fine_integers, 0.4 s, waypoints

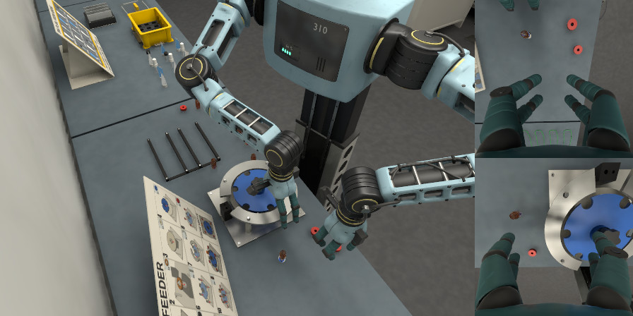R 324 116 987, -1 -1 -100, -31 -95 1, 112, tips 18 -66 131, 19 65 131, -19 65 131, -19 -65 131. L 339 308 1031, 0 0 -100, -94 34 0, 36, tips 18 26 131, 19 -26 131, -19 -26 131, -19 26 131. Base. Camera 742 397 1753, -45 -47 -76, -70 71 -2
32387,11641,98733,30961,-4869,-164,11170,1842,-6569,13111,1857,6498,13117,-1857,6548,13136,-1857,-6540,13131,33944,30782,103132,18023,-25677,-27,3584,1834,2624,13105,1857,-2580,13079,-1857,-2580,13079,-1857,2576,13069,0,0,0

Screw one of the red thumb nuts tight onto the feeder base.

32916,8378,99108,30920,-5546,-99,8235,1844,-4559,13056,1857,4820,13097,-1857,4868,13107,-1857,-4863,13100,33046,30588,102582,18654,-25194,-14,3146,1834,2466,13074,1857,-2487,13058,-1857,-2473,13058,-1857,2539,13049,9,-3,0
